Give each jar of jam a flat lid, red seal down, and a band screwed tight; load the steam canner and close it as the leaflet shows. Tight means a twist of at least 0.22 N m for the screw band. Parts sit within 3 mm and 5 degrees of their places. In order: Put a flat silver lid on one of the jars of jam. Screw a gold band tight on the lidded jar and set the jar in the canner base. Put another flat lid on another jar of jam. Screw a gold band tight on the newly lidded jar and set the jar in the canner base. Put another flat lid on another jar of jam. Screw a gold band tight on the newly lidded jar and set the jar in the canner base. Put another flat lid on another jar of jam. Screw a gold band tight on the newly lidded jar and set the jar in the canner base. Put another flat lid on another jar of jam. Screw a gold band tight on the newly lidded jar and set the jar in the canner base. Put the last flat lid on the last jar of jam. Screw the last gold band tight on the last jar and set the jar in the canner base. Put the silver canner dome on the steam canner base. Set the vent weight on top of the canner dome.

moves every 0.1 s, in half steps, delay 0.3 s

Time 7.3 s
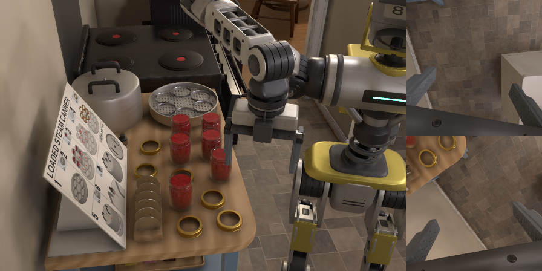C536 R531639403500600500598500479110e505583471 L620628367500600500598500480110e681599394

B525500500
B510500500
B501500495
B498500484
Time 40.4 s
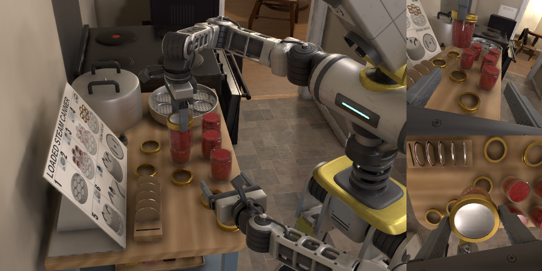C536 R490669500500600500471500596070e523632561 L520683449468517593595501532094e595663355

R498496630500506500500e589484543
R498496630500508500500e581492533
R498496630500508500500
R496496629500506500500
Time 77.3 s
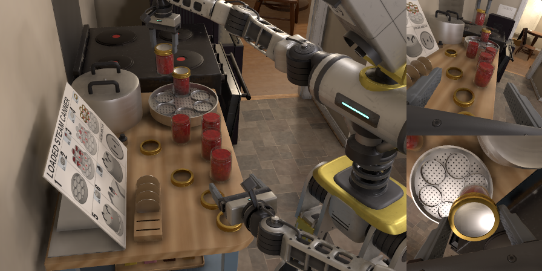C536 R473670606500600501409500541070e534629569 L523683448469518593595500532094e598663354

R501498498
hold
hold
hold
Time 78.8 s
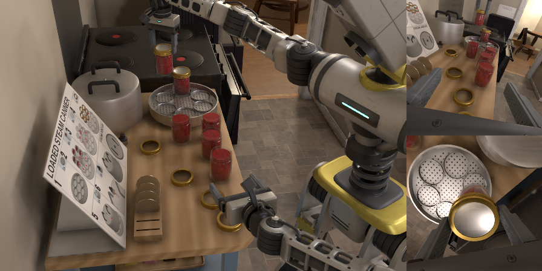C536 R473670606500600501409499541070e534629570 L523683448469518593595500532094e598663354

R501562498
R500562500
R500558500
R501548498
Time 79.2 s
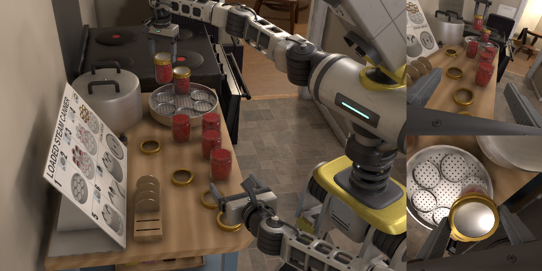C536 R472682605500600501409499541070e536630570 L523683448469518593595500532094e598663354

R501534498
R501522498
R500512500
R500506500
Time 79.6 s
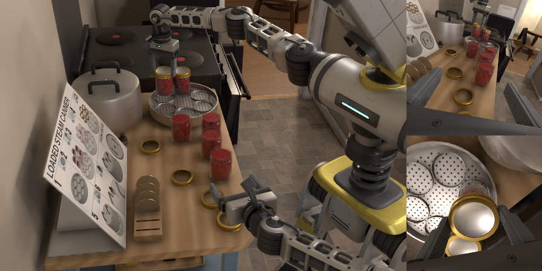C536 R472694605500600501409499541070e535631570 L523683448469518593595500532094e598663354

R500502500
hold
hold
hold
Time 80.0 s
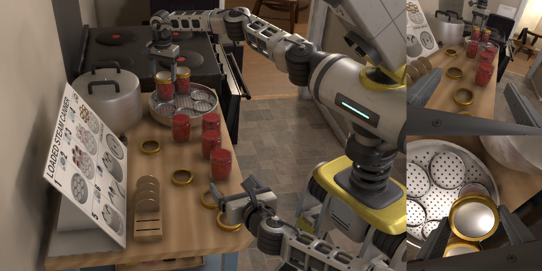C536 R472698605500600501409499541070e534631569 L523683448469518593595500532094e598663354

R500500500
R501504503
hold
R502502501500498500514
R500502500500498500513
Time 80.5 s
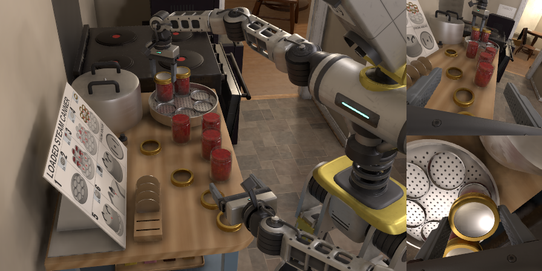C536 R472698605500600501409499541070e534631569 L523683448469518593595500532094e598663354

R500502500500500500500
hold
R500496500
R502480501
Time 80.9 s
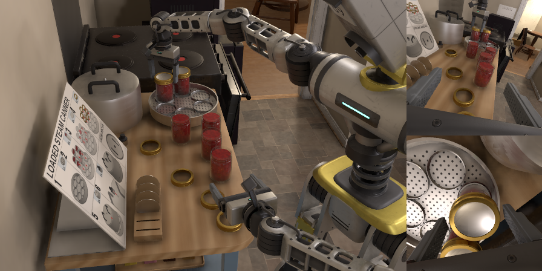C536 R472699605500600501408499540083e534632569 L523683448469518593595500532094e598663354

R500464496
R501458475
R501462449e535492519
R500480416503498499500e541494521
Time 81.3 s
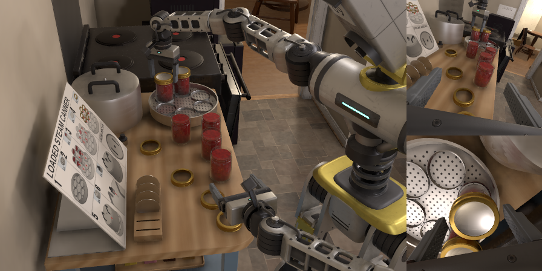C536 R472696605500600501408499540083e535631570 L523683448469518593595500532094e598663354

R498500389507494500500e537494516
R500512373509490501500e520492510
R502514370512490500500e508494502
R501512372514488499500e489500495
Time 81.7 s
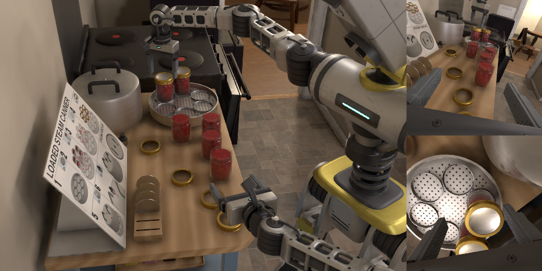C536 R472690591500600503408499539083e543629574 L523683448469518593595500532094e598663354

R500514373514486499500e472506488
R498514372514484499500e458512481
R499512371515486498500
R499510371517486499500
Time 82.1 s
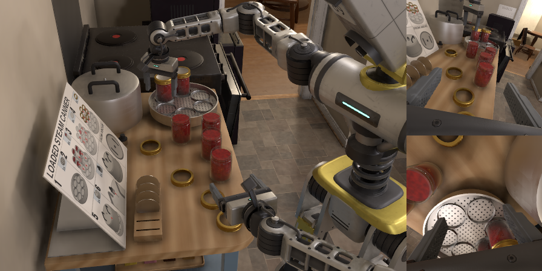C536 R472692564499599513405495531083e541629573 L523683448469518593595500532094e598663354

R500512373517486499500
R502512374515486498500
R502512374517486496500
R500512373517486496500
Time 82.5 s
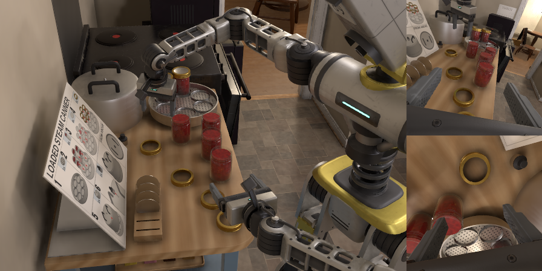C536 R471695537497597525402492520083e528633565 L523683448469518593595500532094e598663354

R499512371517486496500
R499512371518486497500
R501510372518488497500e440520376
R502512370518488494500e449498365
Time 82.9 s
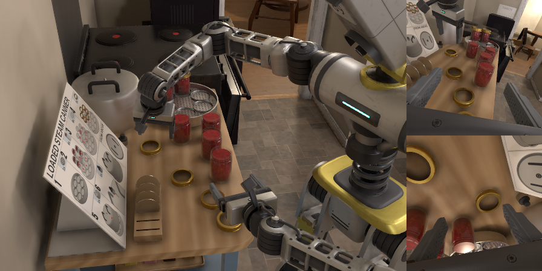C536 R471698510497593537401493509083e511639547 L523683448469518593595500532094e598663354

R502512370516486493500e459476356
R499510371515488495500e475464349
R500508378514490497500e492468345
R499510391508492498500e507484366
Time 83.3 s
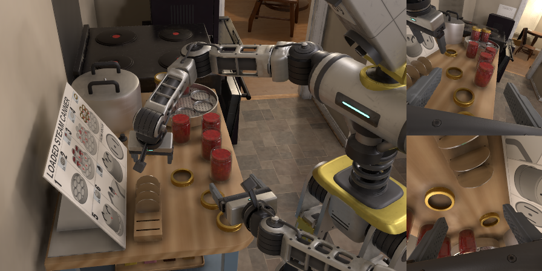C536 R471700482496587549400496499083e499640518 L523683448469518593595500532094e598663354

R500512411506494499500e517504396
R501518442e516520432
R499522467e512518458
R497520489500498500500e506510483
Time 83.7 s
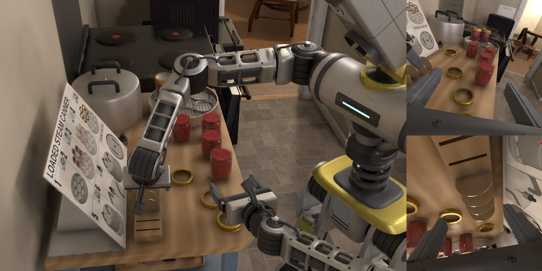C536 R471702458495583556400499492083e499636489 L523683448469518593595500532094e598663354

R500514500e502506497
R501508503
R499502502
hold
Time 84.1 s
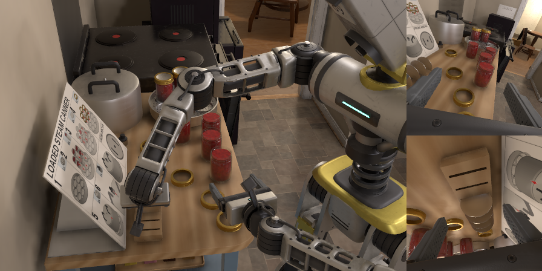C536 R471706452495582557400500491083e501639484 L523683448469518593595500532094e598663354

hold
R498512508
R496526518
R494538525
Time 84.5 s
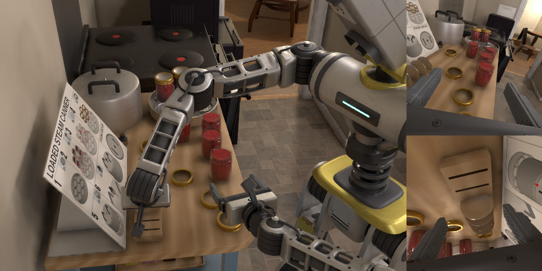C536 R471707452494582557400500490083e501639484 L523683448469518593595500532094e598663354

R493540526
R494536525
R496528521
R496518514
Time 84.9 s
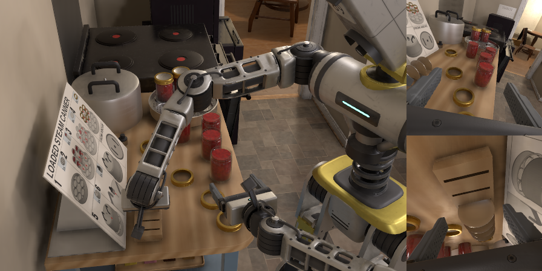C536 R470714457494582557400500490083e501642487 L523683448469518593595500532094e598663354

R498512508
R500506504
hold
R500500500
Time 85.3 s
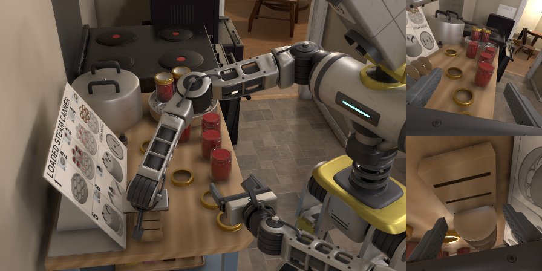C536 R469718460494582557400500490083e501644489 L523683448469518593595500532094e598663354

R501500498500500500477
hold
hold
hold
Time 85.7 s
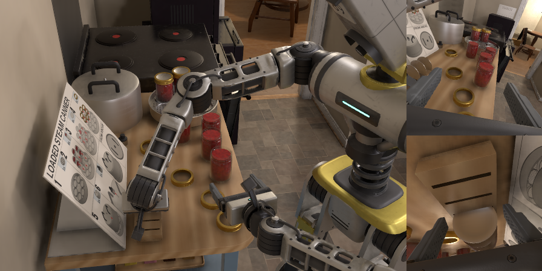C536 R469718460494582557400500490074e501644489 L523683448469518593595500532094e598663354

hold
R500500500500500500496
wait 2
R498478499
R499452502
R500418512498500499500
R503396525494502499500
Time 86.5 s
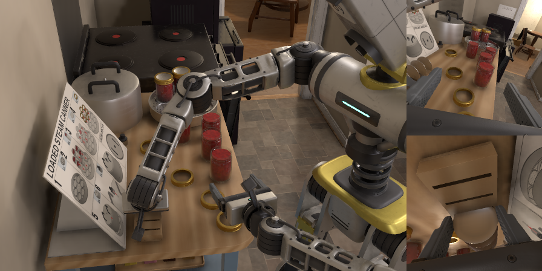C536 R469717460494582557400500490063e500644489 L523683448469518593595500532094e598663354

R508396547479502496500
R514412569463500496500
R516442592454500495500e521462680
R519472608450500493500e548484689
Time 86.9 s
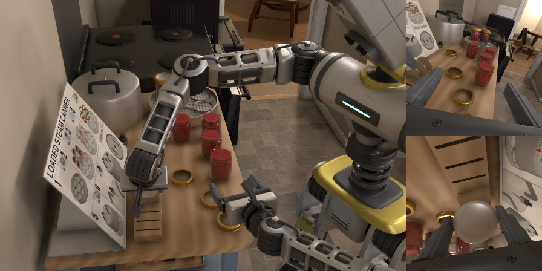C536 R470698465495586551400500490063e498632503 L523683448469518593595500532094e598663354

R522492617447502491500
R523498620444502492500
R524500622443500493500
R525498621443500493500
